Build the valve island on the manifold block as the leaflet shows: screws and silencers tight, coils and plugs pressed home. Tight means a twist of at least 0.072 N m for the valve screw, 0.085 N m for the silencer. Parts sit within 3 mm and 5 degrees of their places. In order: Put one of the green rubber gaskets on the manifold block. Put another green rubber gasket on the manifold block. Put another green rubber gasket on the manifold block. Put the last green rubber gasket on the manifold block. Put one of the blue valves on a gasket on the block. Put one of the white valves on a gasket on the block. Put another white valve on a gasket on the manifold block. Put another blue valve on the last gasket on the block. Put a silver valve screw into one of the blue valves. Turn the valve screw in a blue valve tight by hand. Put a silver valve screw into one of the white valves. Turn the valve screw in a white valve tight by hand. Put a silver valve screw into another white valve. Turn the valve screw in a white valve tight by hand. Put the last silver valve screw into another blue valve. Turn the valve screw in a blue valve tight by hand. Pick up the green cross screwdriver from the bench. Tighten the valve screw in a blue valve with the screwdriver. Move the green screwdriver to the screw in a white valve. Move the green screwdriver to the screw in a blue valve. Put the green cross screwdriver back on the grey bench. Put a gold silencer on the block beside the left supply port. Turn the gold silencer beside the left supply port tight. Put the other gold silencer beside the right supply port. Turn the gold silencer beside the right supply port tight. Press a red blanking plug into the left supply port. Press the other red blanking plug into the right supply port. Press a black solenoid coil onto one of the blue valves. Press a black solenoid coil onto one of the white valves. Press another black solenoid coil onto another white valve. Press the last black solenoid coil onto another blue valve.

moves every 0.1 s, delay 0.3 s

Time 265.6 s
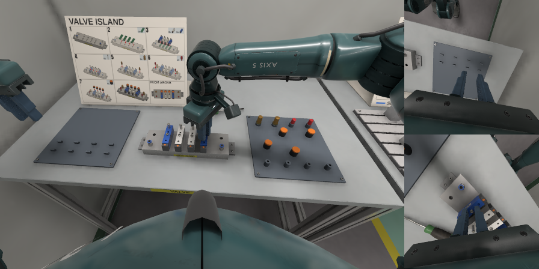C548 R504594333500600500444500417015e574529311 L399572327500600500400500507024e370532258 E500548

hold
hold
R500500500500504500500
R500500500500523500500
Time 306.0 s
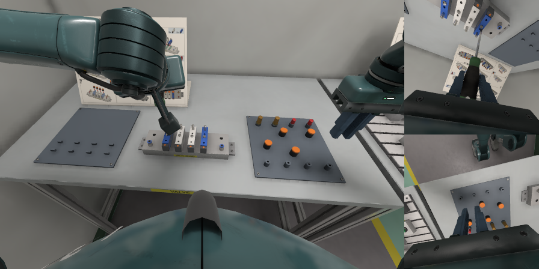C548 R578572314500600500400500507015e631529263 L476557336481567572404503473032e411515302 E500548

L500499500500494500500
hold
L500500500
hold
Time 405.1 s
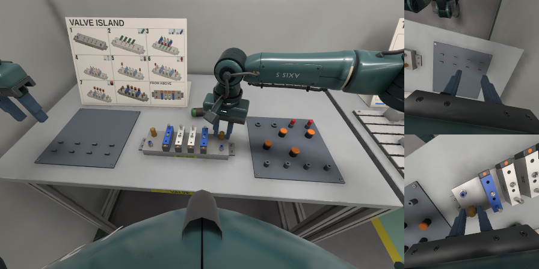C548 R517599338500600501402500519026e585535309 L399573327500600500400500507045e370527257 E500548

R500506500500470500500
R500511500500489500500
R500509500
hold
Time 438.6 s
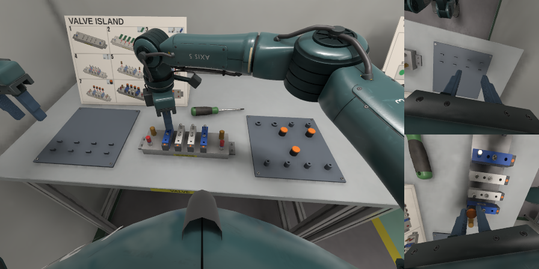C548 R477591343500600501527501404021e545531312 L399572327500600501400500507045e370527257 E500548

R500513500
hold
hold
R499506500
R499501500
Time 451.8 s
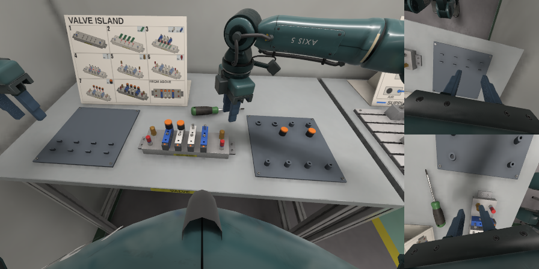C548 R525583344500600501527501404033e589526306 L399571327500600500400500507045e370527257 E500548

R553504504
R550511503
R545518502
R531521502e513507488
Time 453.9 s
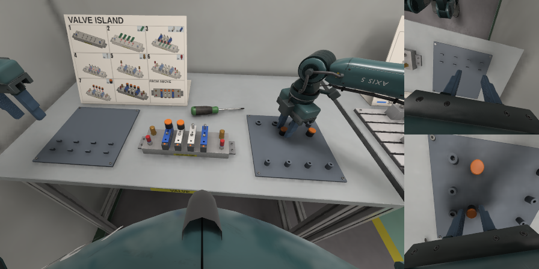C548 R569603346500600500527500404033e615536289 L399571327500600500400500507045e370527257 E500548

hold
hold
hold
hold
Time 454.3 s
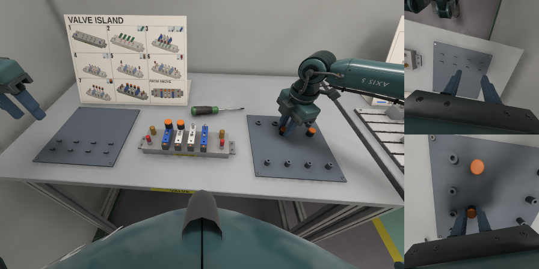C548 R569603346500600501527501404022e615536289 L399571327500600500400500507045e370527257 E500548

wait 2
R500490500
R499479500
R494467499
R488461499
R477461499
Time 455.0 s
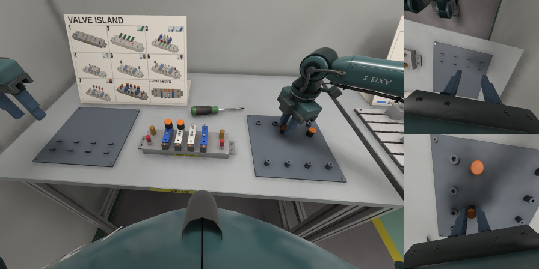C548 R568600346500600501527501404021e615535289 L399571327500600500400500507045e370527257 E500548

R468467498
R459477497e478486518
R453487496499500500500e474488520
R451495496
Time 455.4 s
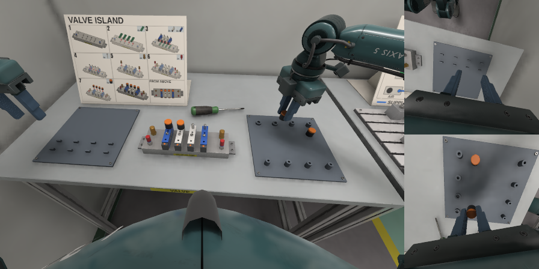C548 R561584346500600501527501404021e613530291 L399571327500600500400500507045e370527257 E500548

R451499496
R450500496
R451500496
R450500496
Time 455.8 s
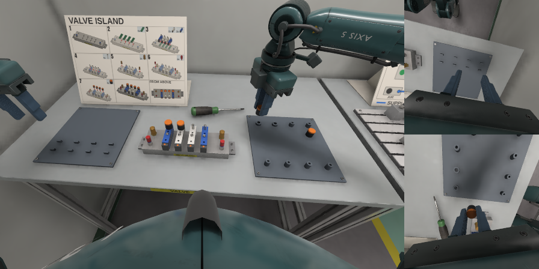C548 R541580344501600500527500404021e602525299 L399572327500600500400499507045e370527257 E500548

R451501497
R450501497
R451502496
R457504496
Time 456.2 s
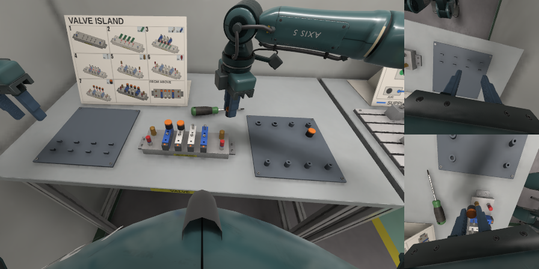C548 R519579343501600500527500404021e586524307 L399571327499600500400499507045e370527257 E500548

R466507497
R480510499
R493511500
R499507500
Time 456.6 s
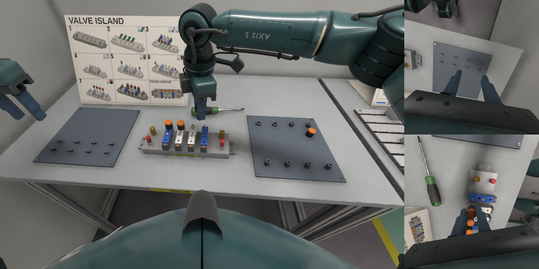C548 R499581341501600500527500404021e569525312 L399571327500600500400499507045e371527257 E500548

hold
hold
R501500500
R501502500
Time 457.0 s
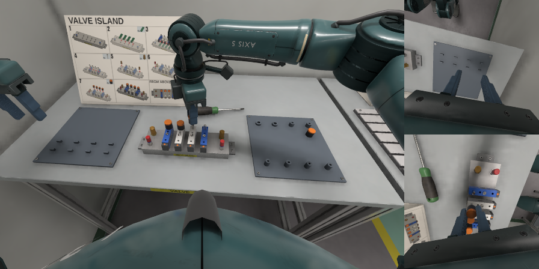C548 R495585341500600501527500404021e564527312 L399571327500600500400500507045e370527257 E500548

R500504500
R499506500
R500506500
R500505500
R500505500
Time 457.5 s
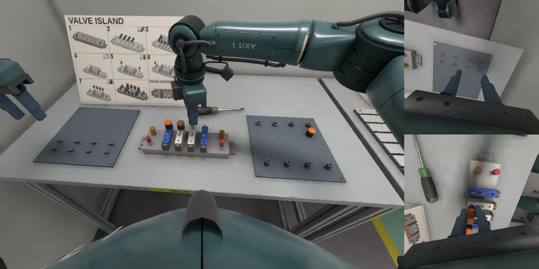C548 R496585341500600501527500404021e564527312 L399571327500600500400500507045e370527257 E500548

R500506500
R500506500
R500505500
R500505500
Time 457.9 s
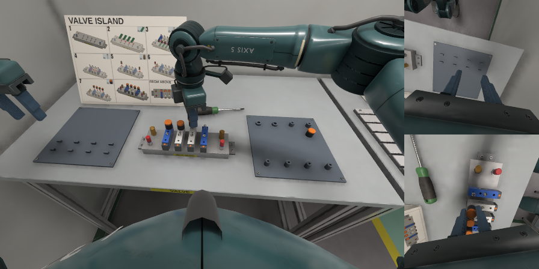C548 R495588341500600501527500404021e564528313 L399571327500600500400500507045e370527257 E500548

R500506500
R500506500
R500506500
R500508500
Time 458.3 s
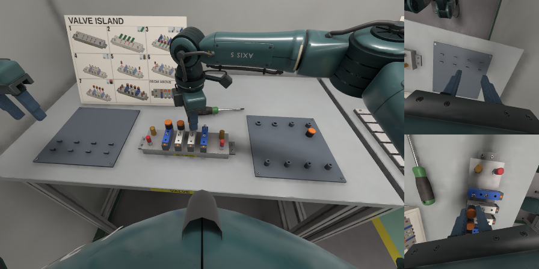C548 R496590341500600501527500404021e564530313 L399571327500600500400500507045e370527257 E500548

R500511500
R500513500
hold
hold
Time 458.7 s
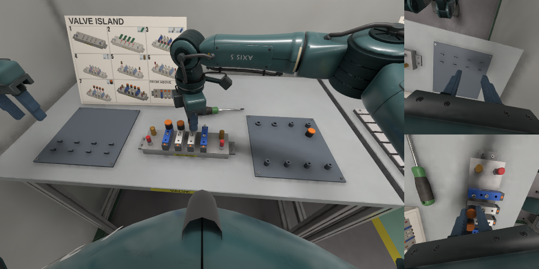C548 R495591341500600501527501404021e564530313 L399571327500600501400500507045e370527258 E500548

R499506500
R499501500
R499499500
R499498500
hold
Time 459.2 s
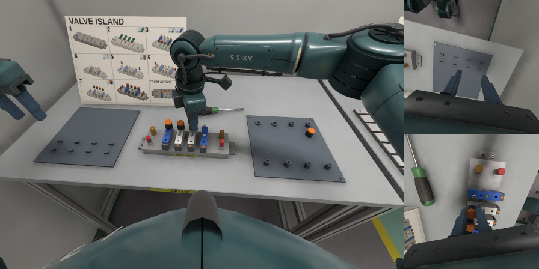C548 R496591341500600501527501404021e564530313 L399571327500600501400499507045e370527258 E500548

hold
R500500500500500500500
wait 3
R500500500500500500510
R500500500500500500507
hold
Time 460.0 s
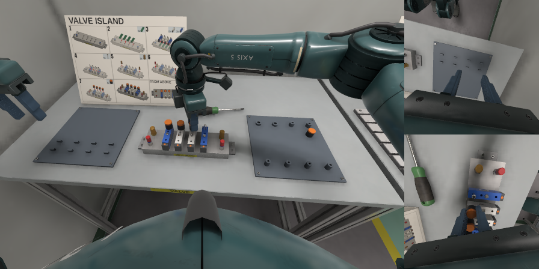C548 R496591341500600501527501404021e564530313 L399571327500600501400500507045e370527257 E500548

hold
R500496500500500500505
R502486500499500500500
R511480501
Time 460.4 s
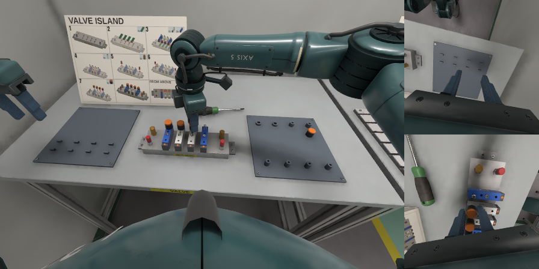C548 R496591341500600501527501404028e564530313 L399571327500600500400500507045e370527257 E500548

R530484502
R545491502
R552495502
R554498502
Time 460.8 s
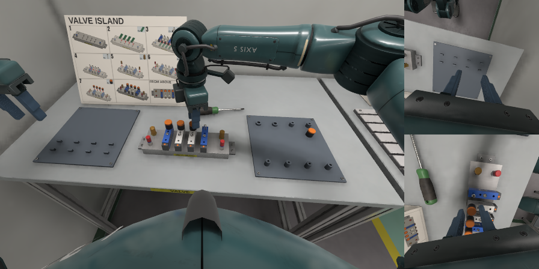C548 R498586341500600500527500404033e566528312 L399572327500600500400500507045e371527257 E500548

R554500502
R554500503
R554500503
R554500502
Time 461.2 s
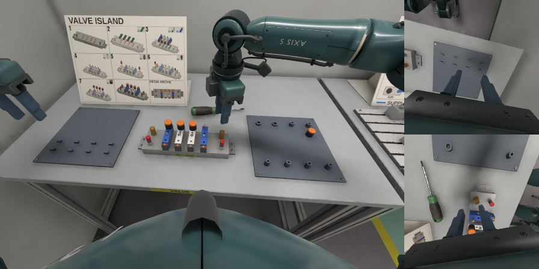C548 R519583342500600500527500404033e585527308 L399571327500600500400500507045e370527257 E500548

R554500502
R554500503
R554501503
R554502502e525501475
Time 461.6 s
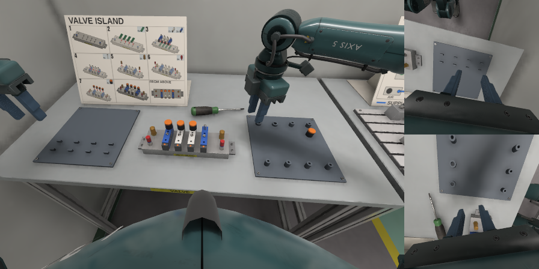C548 R543583343500600500527500404033e603528299 L399571327500600500400500507045e370527257 E500548

R554503502
R552507503501500499500
R549514503
R539519502
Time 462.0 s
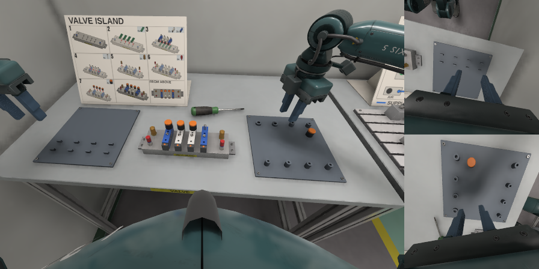C548 R567584344500600500527500404033e616529288 L399571327500600500400500507045e370527257 E500548

R524520501
R510516501
R503508500
hold
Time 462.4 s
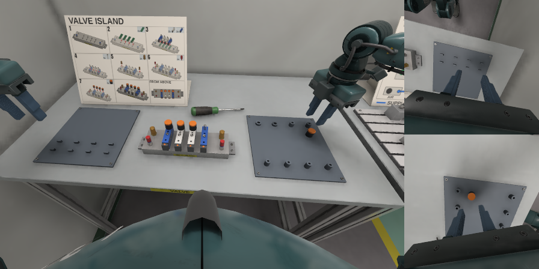C548 R587589344500600500527500404033e623533279 L399571327500600501400500507045e370527257 E500548

hold
hold
R500509500
R500518500499500501500
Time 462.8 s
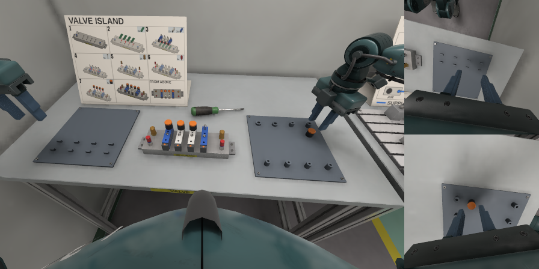C548 R590593345501600500527500404033e623534278 L399572327500600500400500507045e370527257 E500548

R500521500
R500518500
R500514500
R500509500
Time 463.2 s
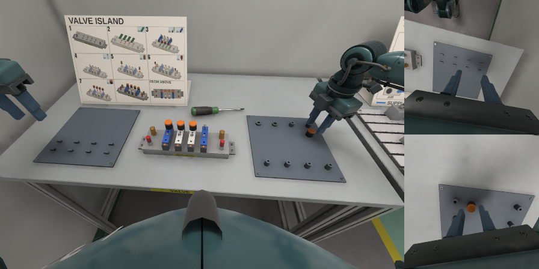C548 R590598345500600499527500404033e623535279 L399572327500600500400500507045e370527257 E500548

R500505500
hold
hold
R499499500500500500477
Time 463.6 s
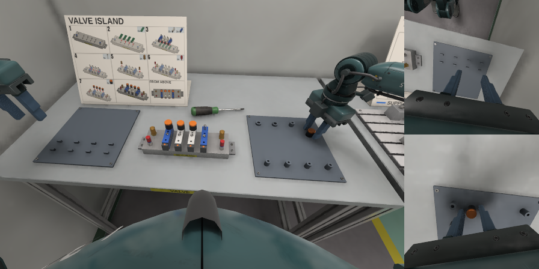C548 R590604345500600499527499404033e623538279 L399572327500600500400500507045e370527257 E500548

hold
hold
hold
hold
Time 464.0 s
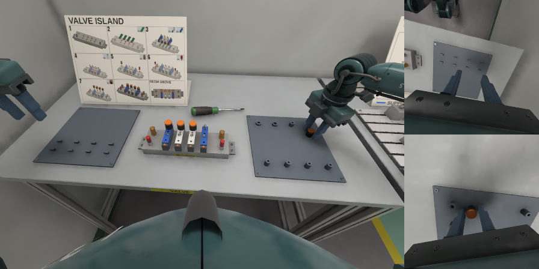C548 R590604345500600499527499404027e623538279 L399572327500600500400500507045e370527257 E500548

hold
R500490500
R499479500
R494468500e499485500
R487461499e497483503
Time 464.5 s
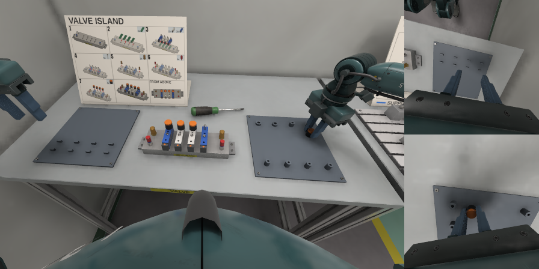C548 R590603344500600499527499404021e623538279 L399572327500600500400500507045e370527257 E500548

R476461498
R466467498
R458477498
R453486498
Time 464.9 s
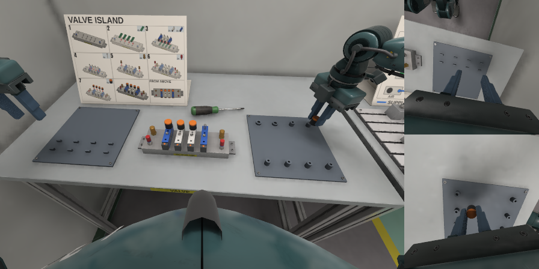C548 R586588344500600500527500404021e623532279 L399571327500600500400500507045e370527257 E500548

R450494497
R450498497
R450500497
R450500497
